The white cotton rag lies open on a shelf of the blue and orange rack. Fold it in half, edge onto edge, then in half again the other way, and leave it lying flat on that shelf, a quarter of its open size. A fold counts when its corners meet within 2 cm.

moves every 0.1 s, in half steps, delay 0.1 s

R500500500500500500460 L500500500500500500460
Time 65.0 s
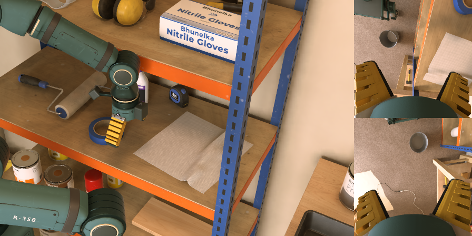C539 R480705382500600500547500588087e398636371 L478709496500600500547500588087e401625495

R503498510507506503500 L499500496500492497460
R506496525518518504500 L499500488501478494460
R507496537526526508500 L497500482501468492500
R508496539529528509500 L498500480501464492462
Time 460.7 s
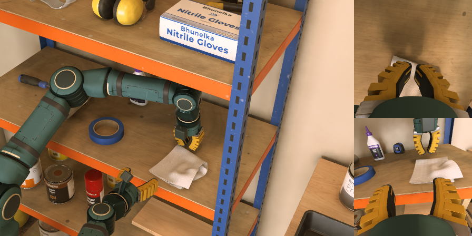C539 R486751494544514589590500456062e439733371 L522746530507599512588499452008e436705537

L533468457
L534482455
L522494469
hold
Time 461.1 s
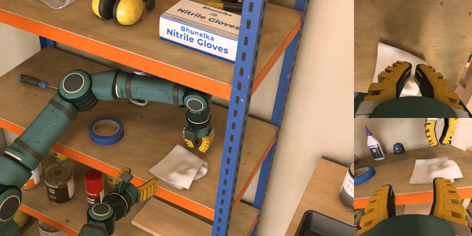C539 R486751494544514589590500456062e439733371 L528741521507599512588500452008e443704531

L500500500
hold
L500500497
L496504488
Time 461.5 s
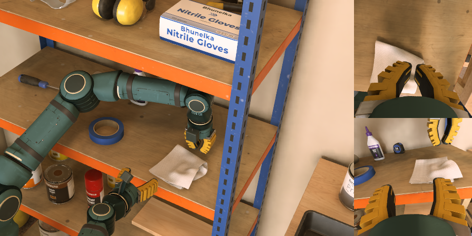C539 R486751494544514589590500456062e439733371 L529741521507599512588500452008e443704531

L492510479e500504503
L489520464501500502500e498504504
L487530455e500504503
L491534460e500504503
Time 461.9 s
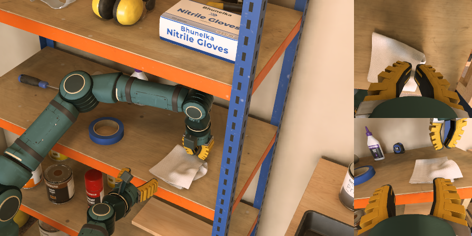C539 R486751494544514589590500456062e439733371 L526745515507599513588500452008e442704531

L494538472e504512505
L500536483
L502534489
L504528492
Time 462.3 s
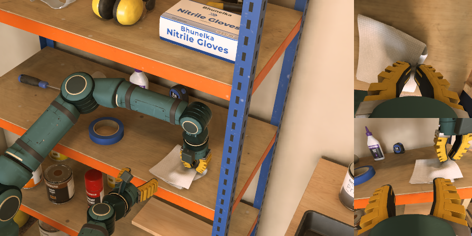C539 R486751494544514589590500456062e439733371 L526753510506599513588501452008e443707532

L505524494
L504522495
L502518496
L503512498
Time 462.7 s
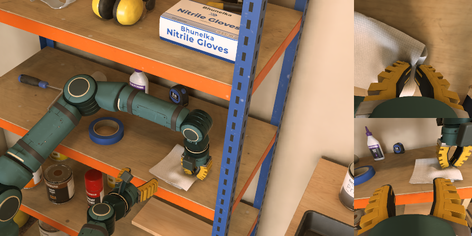C539 R486751494544514589590500456062e439733371 L527757509506599513588501452008e444709532

L504506499
hold
L500502500
hold
hold
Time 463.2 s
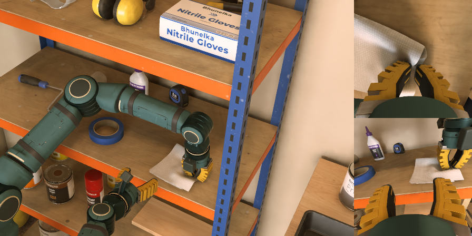C539 R486751494544514589590500456062e439733371 L527758509506599513588500452008e445709532

hold
R500500497500500500485 L500502500499500498500
R499500491
R496498481 L500500500
R492498469 L500492500
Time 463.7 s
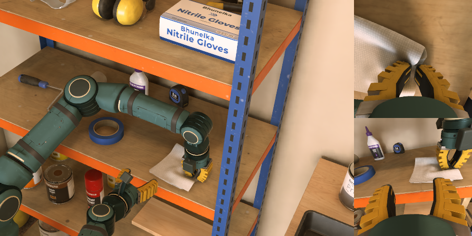C539 R486751492544514589590500456050e439733369 L527758509507599512588500452008e445709533

R490498448 L500480500
R489498431 L500470500
R492496417 L499458498e498488494
R494496410 L496448498500500500512
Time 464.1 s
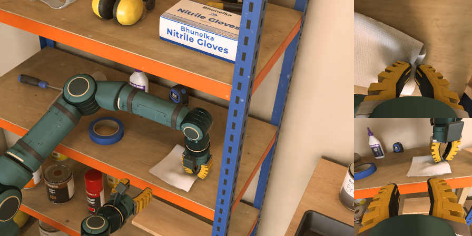C539 R484750479544514589590500456049e435733356 L527753509507599512588500452008e444707532

R496498406 L488446497
R498500405 L474452492500500500539
R500500411 L451468486503500498500
R500500418 L427482481508500497500e438458513
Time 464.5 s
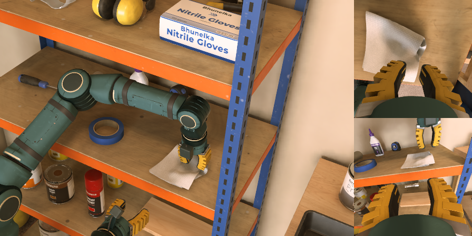C539 R483750460544514589590500456049e427732340 L522743507508599513588499452048e439700531

R500500436 L405492478511500495500e421452513
R500500453 L395498475513500493500e411452510
R502500476 L388502472513500493500e409454507
L387502471512500496500e415468509
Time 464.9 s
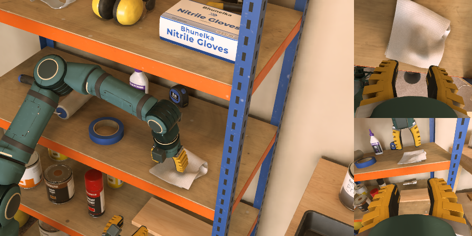C539 R483750450544514589590500456049e422732333 L501742502513597521588499452049e421691534

L390502471512500496500e430498523
L396502472509500496500e453536544
R500500500 L414500476508500497500e472550547
L434500481506498498500e482534530
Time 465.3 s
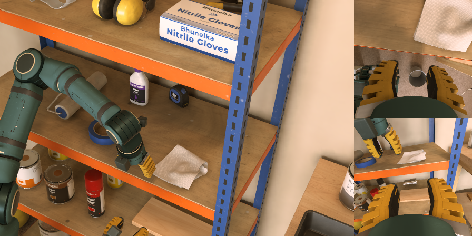C539 R483750450544514589590500456049e422732333 L480742497517595528588499452049e411695541

L462500488e488514511
L486500495e495502504
hold
hold
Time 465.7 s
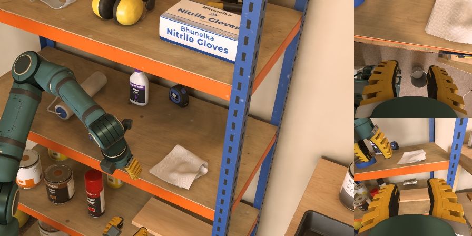C539 R483750450544514589590500456049e422732333 L475742495517594530588500452049e409696542

hold
hold
hold
hold
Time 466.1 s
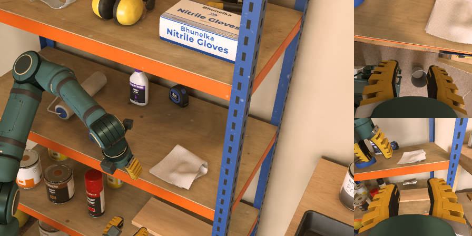C539 R483750450544515589590500456049e422732333 L476742495516594530588500453049e409696542

hold
hold
hold
hold
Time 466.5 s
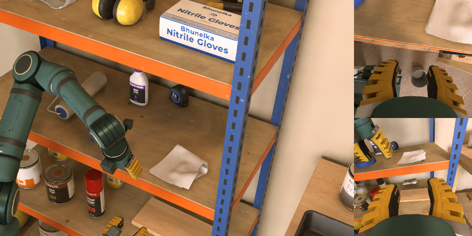C539 R483750450544514589590500456049e422732333 L476742495516594530588500453049e409696542

done
